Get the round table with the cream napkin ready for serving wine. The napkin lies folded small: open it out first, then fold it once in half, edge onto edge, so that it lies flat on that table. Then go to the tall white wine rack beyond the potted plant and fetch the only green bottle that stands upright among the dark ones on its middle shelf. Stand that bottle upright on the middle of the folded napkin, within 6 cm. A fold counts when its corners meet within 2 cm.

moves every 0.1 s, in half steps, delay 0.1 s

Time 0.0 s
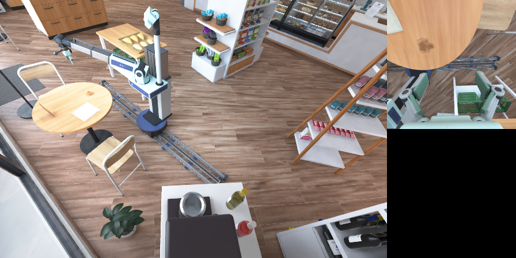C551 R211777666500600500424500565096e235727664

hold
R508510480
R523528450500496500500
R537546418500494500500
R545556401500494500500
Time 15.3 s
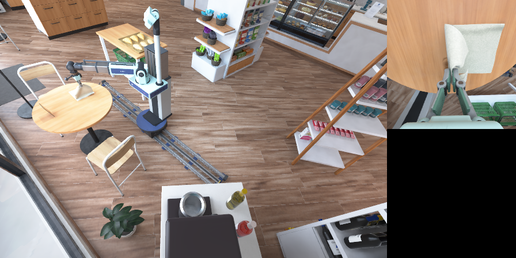C551 R236819623500600500424500565003e258764630

R601526415
R597546419
R589562425
R581582433
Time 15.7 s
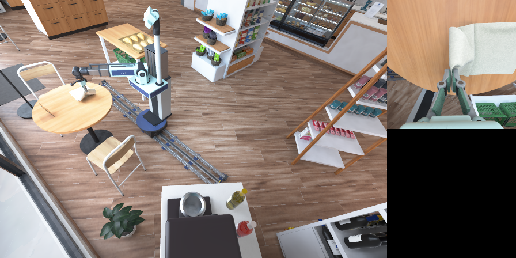C551 R253823609500600500424500565003e275767618

R569594441
R555600455
R538598468
R524586480
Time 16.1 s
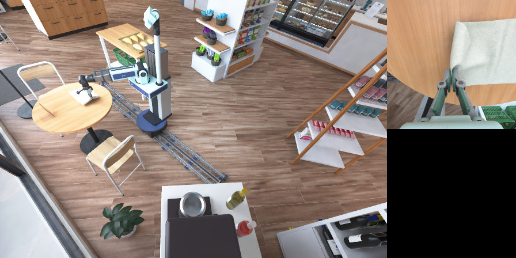C551 R264839599500600500424500565003e286779609

R514570490500500500500
R506544494
R502522498
hold
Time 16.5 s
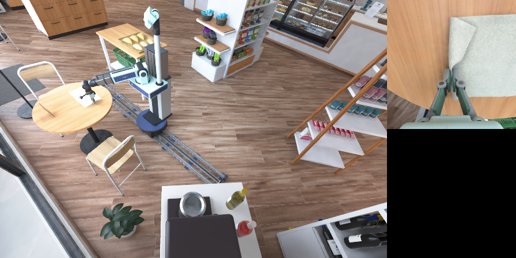C551 R267851597500600500424500565003e289791607

hold
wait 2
R504500498500500500511
R508502494500500500523
R510504490
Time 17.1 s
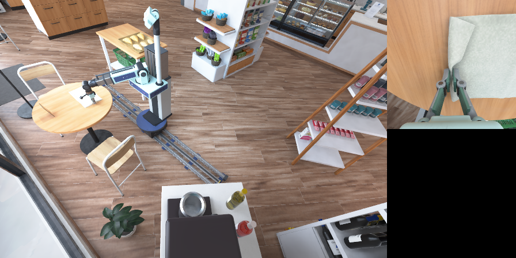C551 R267851597500600500424500565023e290791607

R514504488
R524502480
R536500470
R546498461
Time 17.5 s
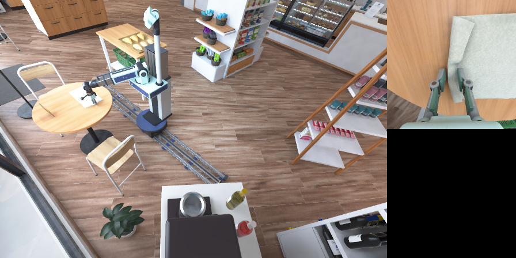C551 R270852594500600500424500565026e292791606

R548494459
R546468461
R540440466500502500534
R526424478500516500500
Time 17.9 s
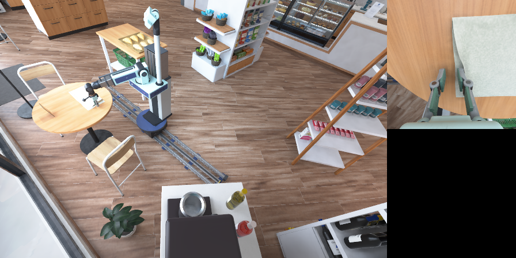C551 R279847587500600500424500565026e300787599

R510426494500530500500
R490442518498542500500
R476458538498548498500
R465472554500550498500
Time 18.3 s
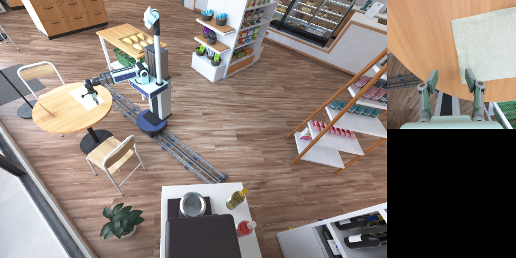C551 R279836588500600500439500579060e301778601

R459480562500548500500
R457484566500548500500
R457484566500548500500
R455486565500548500500
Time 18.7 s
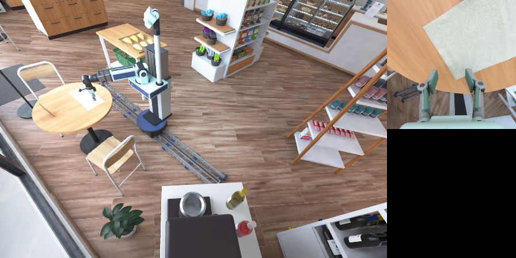C551 R272833599500600499464501593060e294776610

R457486566502548500500
R457486568502548500500
R457484566502548500500
R455484565500548500500
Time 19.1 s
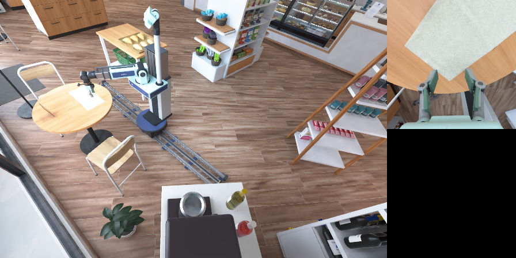C551 R265831609500600500489500599060e290774616

R455484565500548500500
R457486566500546500500
R457486566502546500500
R457486566502546500500
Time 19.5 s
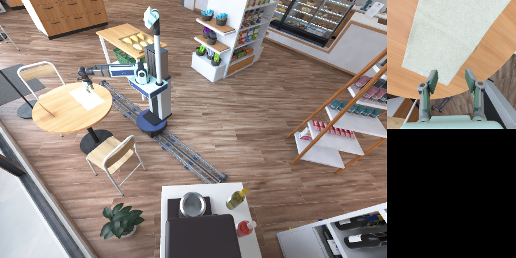C551 R258828620500600499517501599060e283772626

R457486566502548500500
R457486566500548502500
R457484566500548502500
R457484566500548500500
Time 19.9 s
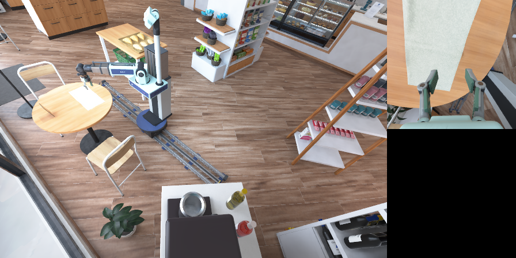C551 R251826631500600499544500590060e276770634

R459486564502546500500
R471490544502532500500
hold
R496498506
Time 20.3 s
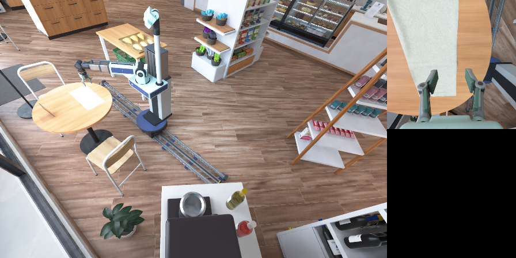C551 R244823641500600500564500577060e270768643

hold
hold
R494536506500500500480
R490570510502500498500
R486600516
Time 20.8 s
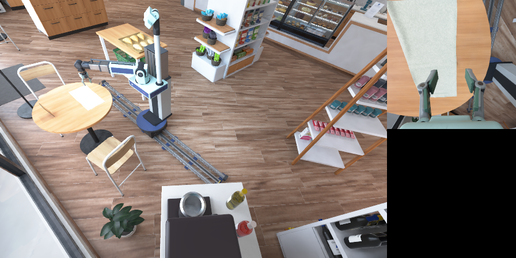C551 R244826642500600500565500576054e268772644

R484608516502500498500
R488600514
R492588508
R496570504
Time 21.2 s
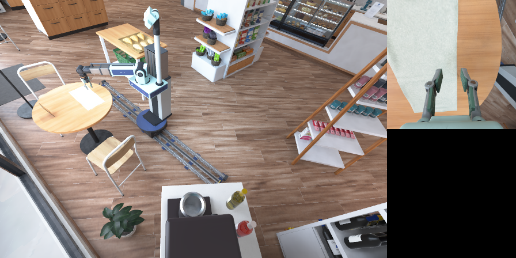C551 R241842644501600501565498576040e266783645

R498552502
R498532500
R500514500
hold
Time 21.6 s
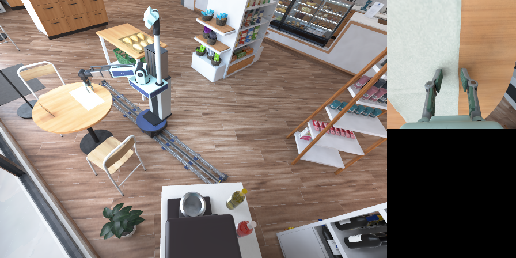C551 R241852644501600501565498576040e265792645

hold
R498502498502500498492
R496500494502500498484
R492500492
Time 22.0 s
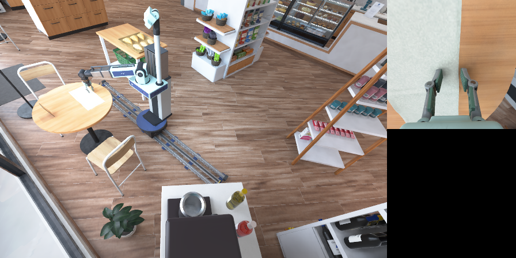C551 R241852644501600501565499576040e265792645

R494502492502500498500
R494502494
hold
hold
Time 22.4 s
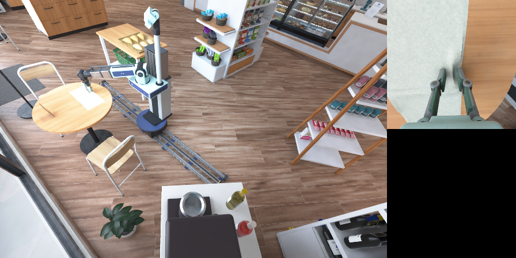C551 R240852643502600502565497576024e264792644

hold
R498500496502500498494
R496500494504500496490
hold
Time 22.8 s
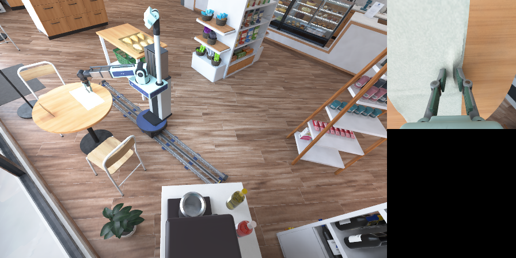C551 R240852643502600503565497576023e263792644

R496502496
R498502496
hold
hold
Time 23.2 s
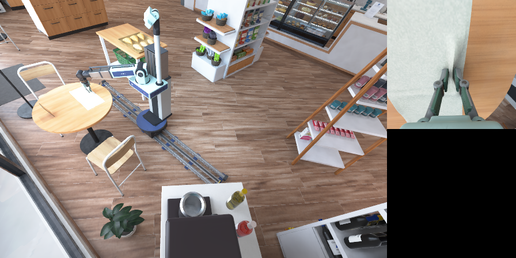C551 R239852642504600504565495576014e262792642

hold
R498502498500500500495
R496502496500500500493
R494502496
R494504496500500500494
R496502496
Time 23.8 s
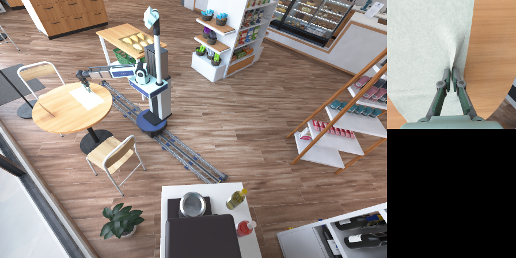C551 R238852641504600504565495576004e261792642

R498502498500500500495
hold
hold
hold
